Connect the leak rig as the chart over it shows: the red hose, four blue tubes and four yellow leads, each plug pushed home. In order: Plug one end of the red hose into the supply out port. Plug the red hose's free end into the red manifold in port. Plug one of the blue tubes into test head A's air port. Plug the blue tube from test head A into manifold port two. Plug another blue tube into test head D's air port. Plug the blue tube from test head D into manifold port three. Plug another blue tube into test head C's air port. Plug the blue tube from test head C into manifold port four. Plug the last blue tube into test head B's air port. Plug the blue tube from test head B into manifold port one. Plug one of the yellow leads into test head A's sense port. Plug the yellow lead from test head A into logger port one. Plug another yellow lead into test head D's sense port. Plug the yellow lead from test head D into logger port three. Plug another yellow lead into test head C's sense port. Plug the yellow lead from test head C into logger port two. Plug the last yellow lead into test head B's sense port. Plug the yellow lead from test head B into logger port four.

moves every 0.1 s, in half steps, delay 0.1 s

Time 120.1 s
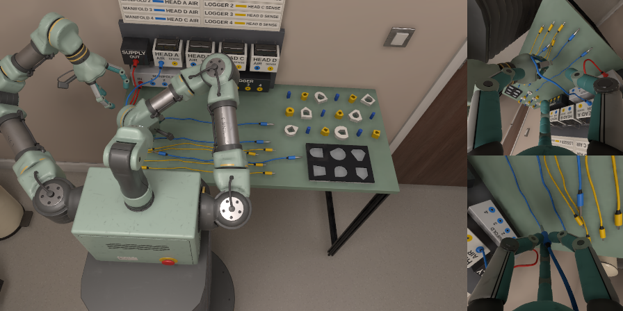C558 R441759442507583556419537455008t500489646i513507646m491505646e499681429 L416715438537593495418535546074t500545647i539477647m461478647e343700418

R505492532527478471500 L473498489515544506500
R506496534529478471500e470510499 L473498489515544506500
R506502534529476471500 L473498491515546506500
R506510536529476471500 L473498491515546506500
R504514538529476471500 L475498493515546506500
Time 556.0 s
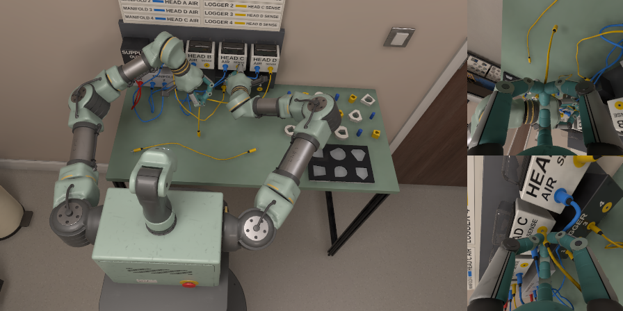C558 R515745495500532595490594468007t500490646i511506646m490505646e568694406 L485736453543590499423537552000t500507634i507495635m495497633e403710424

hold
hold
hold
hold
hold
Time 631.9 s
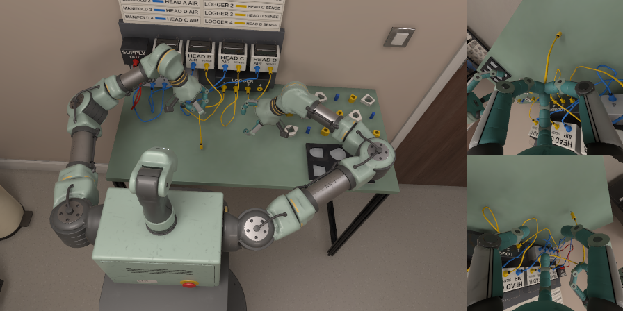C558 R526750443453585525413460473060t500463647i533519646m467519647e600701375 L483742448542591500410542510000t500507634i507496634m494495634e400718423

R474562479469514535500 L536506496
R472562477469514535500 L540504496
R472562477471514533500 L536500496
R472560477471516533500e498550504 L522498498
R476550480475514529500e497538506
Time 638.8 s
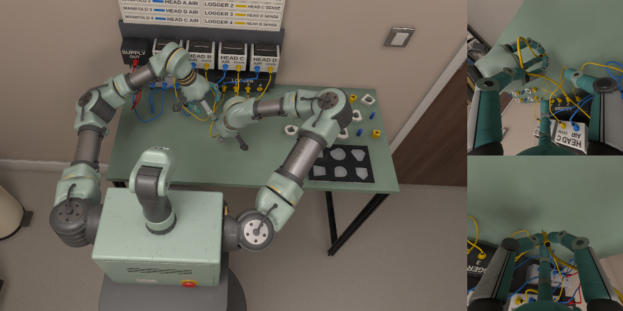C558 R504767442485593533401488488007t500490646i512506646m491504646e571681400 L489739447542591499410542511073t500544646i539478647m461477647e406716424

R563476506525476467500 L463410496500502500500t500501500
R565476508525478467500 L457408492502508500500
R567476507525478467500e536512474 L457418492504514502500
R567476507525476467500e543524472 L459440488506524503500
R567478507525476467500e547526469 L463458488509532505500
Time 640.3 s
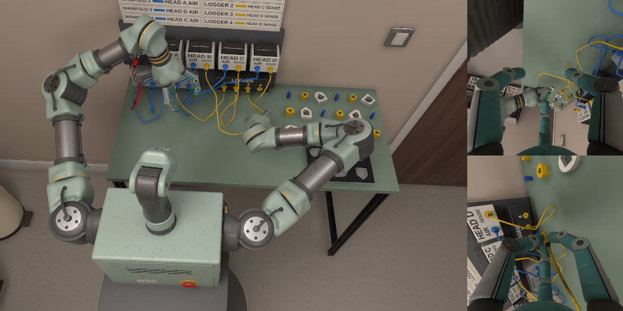C558 R534760453512560579441569457007t500490646i512507646m491505646e590697389 L468717439530595494437525574074t500545647i539478647m461477647e393692419

R510508523525476469500e515556492 L468494477515546507500
R511508527525476467500e517554490 L470494479515544507500
R513510533525476467500e515552488 L470494479515544507500
R516514541525476467500e513546489 L470496479513544507500
R517518549525478469500e509540493 L470496479513546507500
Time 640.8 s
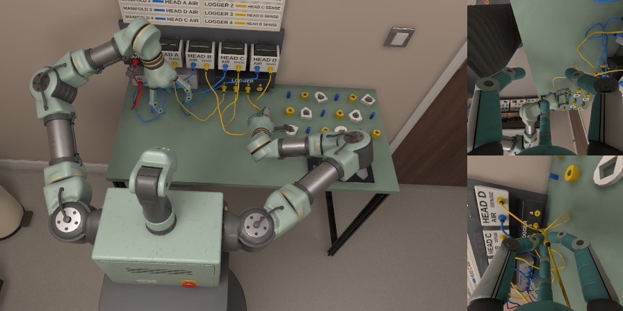C558 R537762460509541591468587463007t500490646i512506646m491505646e593708387 L462716435524597496466512593074t500545647i539478647m461477647e388687417

R516518555523478472500e504536496 L468496479515546507500e489490493
R512516559520482478500e498534502 L468496479515546507500e479488488
R508518561514486482500 L470496481515542505500
R501516566 L478496486508530503500
R497518569
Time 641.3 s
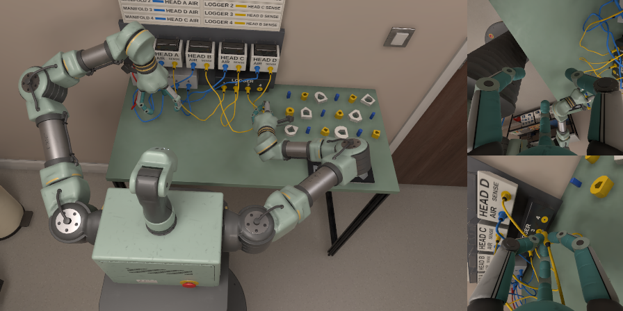C558 R540766472502527596488596473007t500490646i512506646m491505646e594716387 L456715432518598499496502600074t500545647i539478647m461477647e383684414

R491520565
R490524557
R489528547
R490528539t500509495m514492492
R492518525
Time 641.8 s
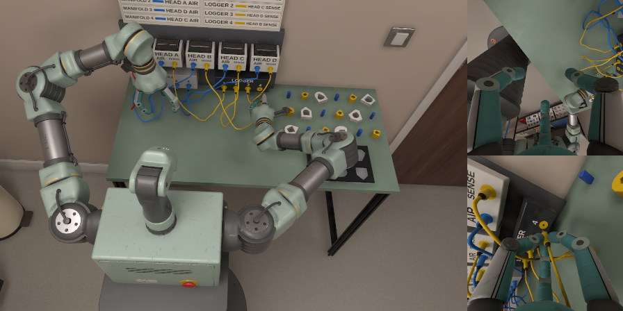C558 R538772487502526597490596474007t500490646i512506646m491505646e587719394 L455715431518598499502501600074t500545647i539478647m461477647e382683413

hold
R496498500
hold
hold
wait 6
R499498512502496500500
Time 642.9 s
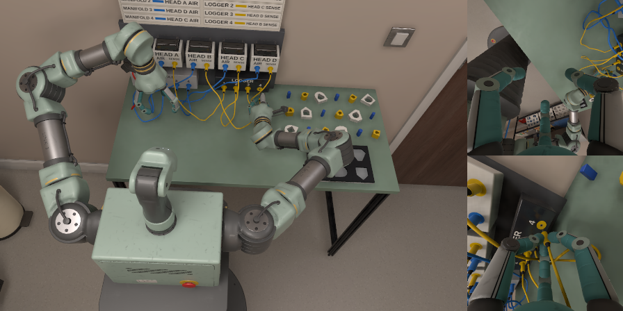C558 R538774489501526597490596474006t500490646i512506646m491504646e585720396 L455715431518598499502501600074t500545647i539478647m461477647e382683413

R499500526504494500500
R499500528
R498500522e485498514
R497498514e485496514
R499498512
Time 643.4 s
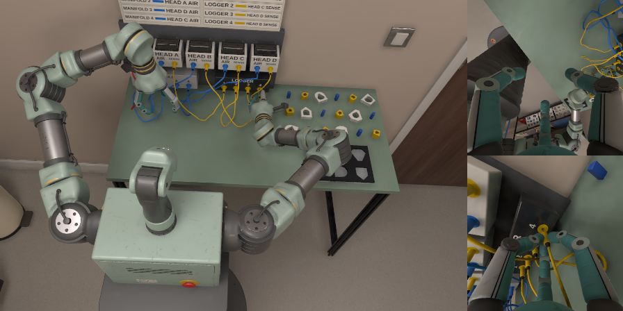C558 R538775494499525597490596475006t500490646i512506646m491504646e583721397 L455715431518598499502501600074t500545647i539478647m461477647e382683413

R499496506
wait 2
L498498498
hold
R498496502t500512494i484491490m517491489
R499496510t500519489i475486483m525486481
R500496518502500500500t500522486i472484479m528485477
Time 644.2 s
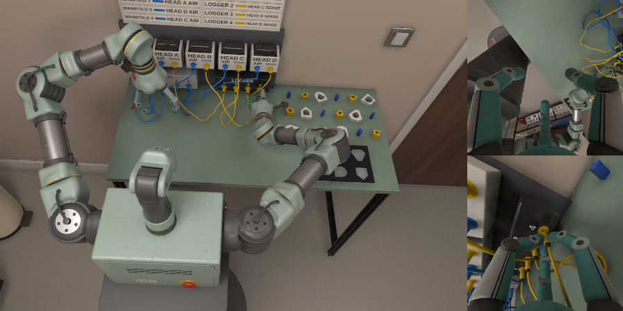C558 R538775495499525597490596475006t500490646i512506646m491504646e582720399 L455715431518598499502501600074t500545647i539478647m461477647e382683413

R500498524
R501498526i472484478
R500498522
hold
hold
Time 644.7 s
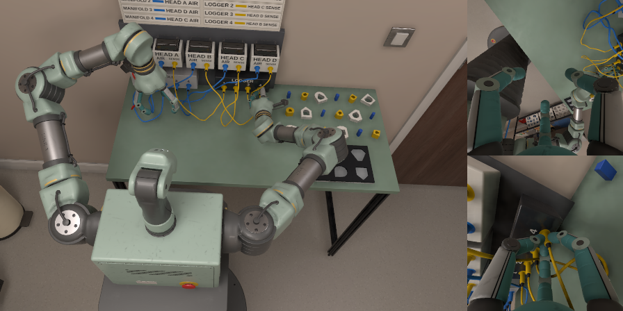C558 R538774498498524597490597476005t500492645i512507645m492504646e580721400 L455715430518598499502501600074t500545647i539478647m461477647e382683413

R501500508
R500500502
R502500498
R502500498
hold
hold
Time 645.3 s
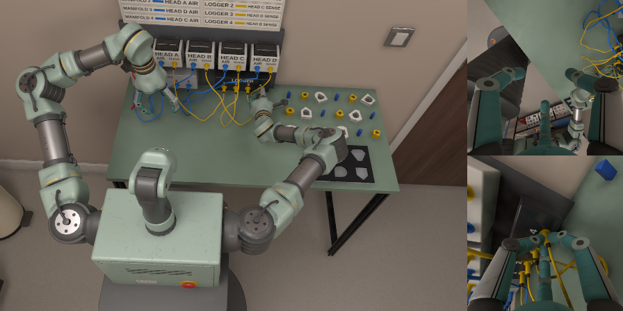C558 R538774498499524597491597476005t500492645i512506645m492504646e581721400 L455715431518598499502501600074t500545647i539478647m461477647e382683413

hold
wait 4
Rt500520487i472484479
Rt500513491i479488485m520489484
Rt500497498i495498496m502500496
Rt500485501i509506500m488508500
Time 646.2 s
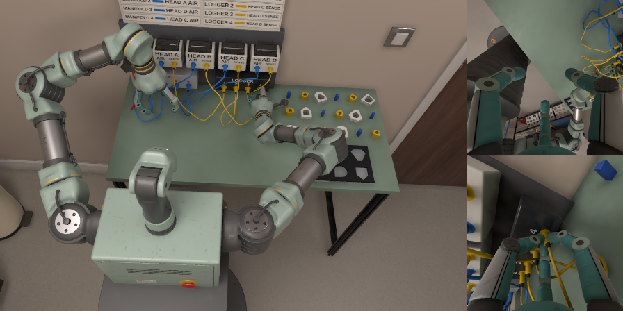C558 R538774498499524597491597476005t500491645i512506645m492504646e581721399 L455715431518598499502501600074t500545647i539478647m461477647e382683413

Rt500483502i512508502m485511502
Rt500485502i513508502m485511502
Rt500494501i506503502m488509502
Rt500499500i501501500m492507501
Rm496504501
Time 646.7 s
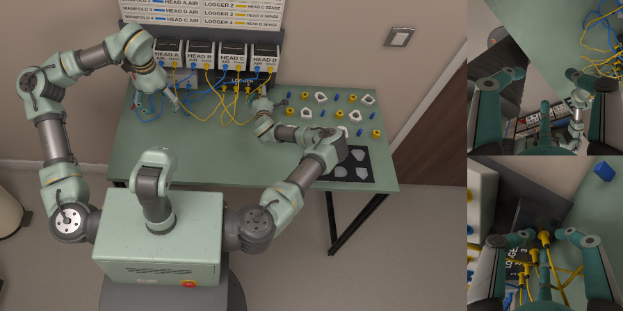C558 R538775498499524597490597476038t500473646i524514647m477512646e581721399 L455715431518598499502501600074t500545647i539478647m461477647e382683413

Rt500504499i495497498m505498499
R497496494t500507497i491494496m511494496
R497486474500502500500t500510496i487492494m515492494
R501472452498504502500t500506498i492496497m509495497
R505460433493506507500t500494503i508505504m492505504
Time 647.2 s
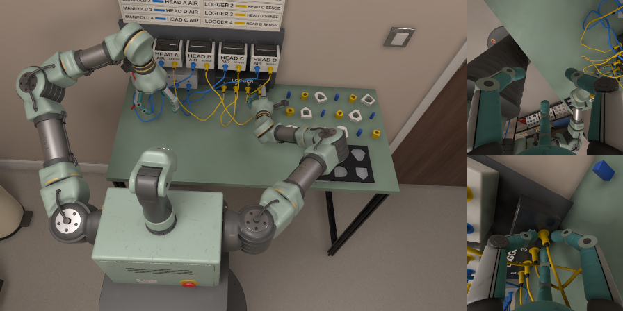C558 R538775497499524597490597476026t500478644i517510644m482510644e582721399 L455715431518598499502501600074t500545647i539478647m461477647e382683413

R511452427489508511500m487508506e539458466
R512452424483510516500m490506504
R511456427480514520500m497502501
R511464431474516523500
R512472438472518525500
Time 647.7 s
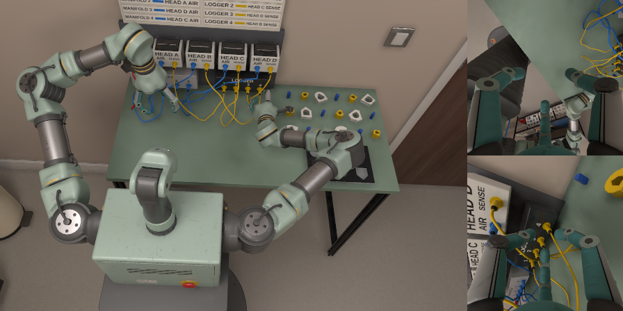C558 R540766482503533594480593468037t500474647i523513647m477513647e590713391 L455715431518598499502501600074t500545647i539478647m461477647e382683413

R508480457480514518500
R504490478489508511500
hold
hold
R498496498
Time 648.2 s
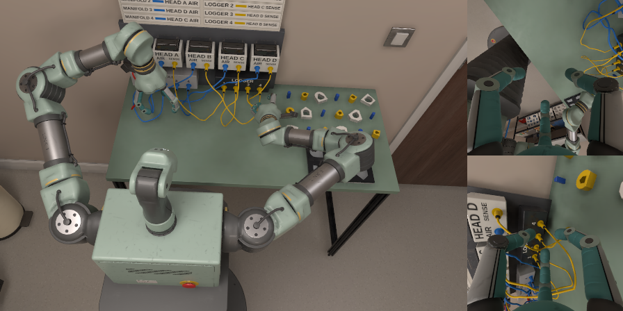C558 R542763473506545589465584459037t500474647i523513647m477513647e594708386 L455715431518598499502501600074t500545647i539478647m461477647e382683413

hold
hold
hold
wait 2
R504490479489506509500
R510482461478514520500
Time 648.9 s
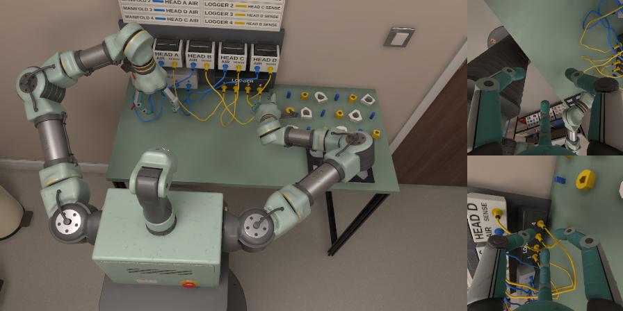C558 R542763473506546589465584459037t500474647i523513647m477513647e594708386 L455715431518598499502501600074t500545647i539478647m461477647e382683413

R512476444471520527500
R514478442469520529500
R514478444469520529500
R517480448469520531500
R517478450469522531500
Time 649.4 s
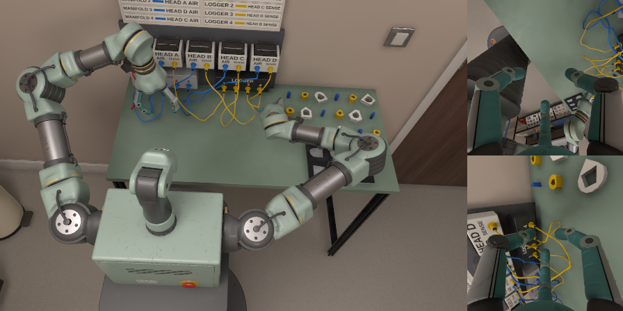C558 R546759462506565576443565449037t500474647i523513647m477513647e597701380 L455715431518598499502501600074t500545647i539478647m461477647e382683413

R515480452469522529500e515468468
R515480452469520529500e509466471
R515480454469520529500e511476471
R515480454467520531500e513484469
R515480454467520529500t500496500i503502500m497502500e511486471
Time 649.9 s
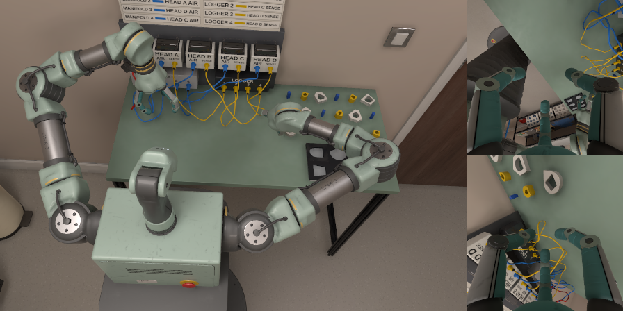C558 R550756452500581558423537448037t500474647i523513647m477513647e601695371 L455715431518598499502501600074t500545647i539478647m461477647e382683413

R515482454467520529500t500489500i510505500m491505500
R513486454469520529500i509505500m491505500
R513490454469522529500
R512494457469522529500
R512500457469520531500t500499500
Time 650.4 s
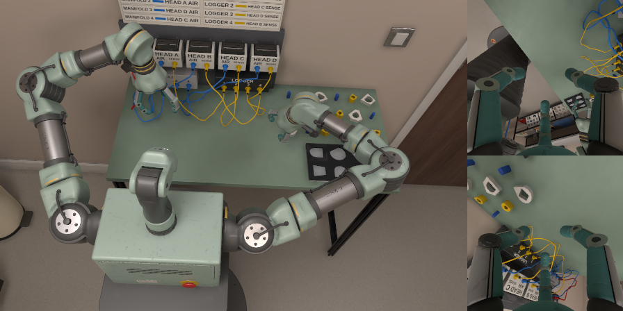C558 R553754442489591541411509455057t500463647i532518647m469518647e604694364 L455715431518598499502501600074t500545647i539478647m461477647e382683413

R510502457469520531500
R510506457469520531500
R510506457467520529500e509522487
R510504459467520529500e509522487
R510502459469520529500e507522489
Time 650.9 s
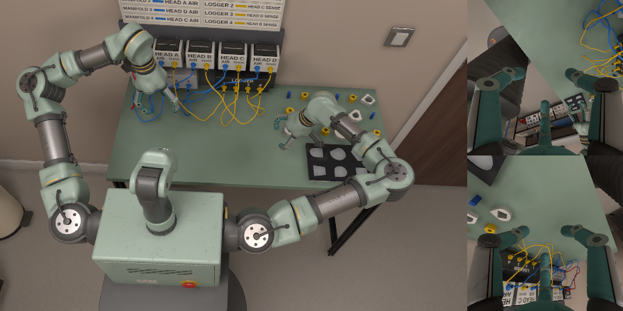C558 R555755432470593520407476473059t500462647i533519647m468519647e607697358 L455715431518598499502501600074t500545647i539478647m461477647e382683413

R510502461469520529500
R510504461469520529500
R510504459469520529500
R510506459471520529500e508528483
R507504471480514520500
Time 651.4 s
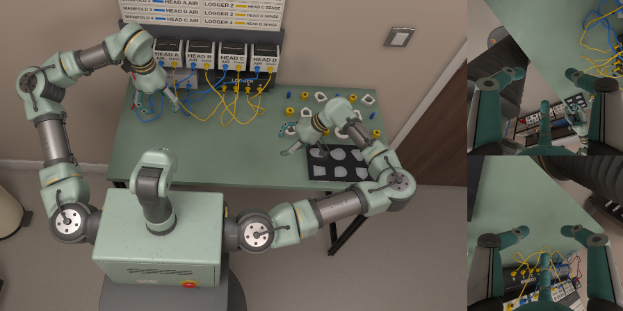C558 R558756423451587504413451496059t500462647i533519647m468519647e609702354 L455715431518598499502501600074t500545647i539478647m461477647e382683413

hold
hold
hold
hold
R498496496
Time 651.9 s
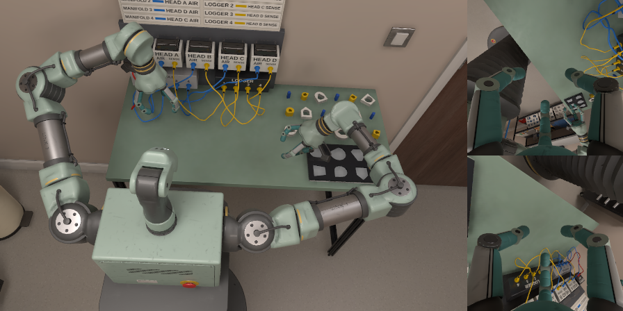C558 R558757421445584501416445503059t500462647i533519647m468519647e610705352 L455715431518598499502501600074t500545647i539478647m461477647e382683413

R498496496500500500500
hold
hold
hold
hold
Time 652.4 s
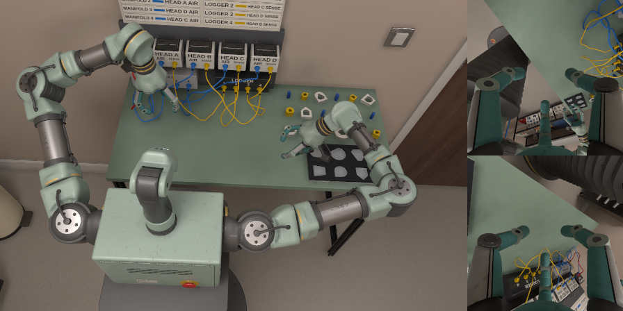C558 R558757421445584501416445503059t500462647i533519647m468519647e610705352 L455715431518598499502501600074t500545647i539478647m461477647e382683413

hold
hold
hold
hold
hold
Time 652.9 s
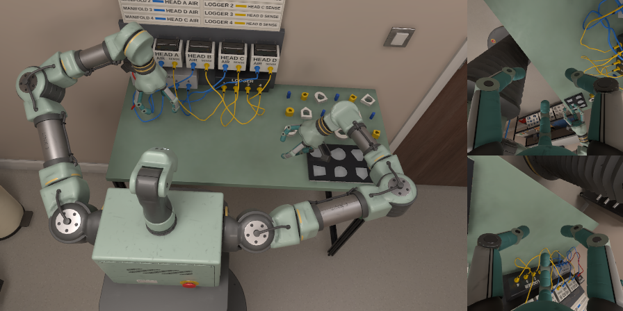C558 R558757421445584501416445503059t500462647i533519647m468519647e610705352 L455715431518598499502501600074t500545647i539478647m461477647e382683413

done
